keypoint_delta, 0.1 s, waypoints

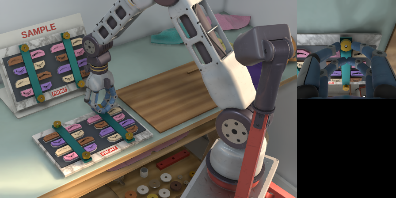R -113 1005 1319, 5 100 -5, 77 -1 63, 19, tips 18 -18 147, 18 17 146, -18 7 142, -18 -7 142. Base. Camera 1051, 3 59 81, 100 -5 0

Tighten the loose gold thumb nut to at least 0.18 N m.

R494500499495501523483501471t500512495i500486494m500498499r500501499 B500500500
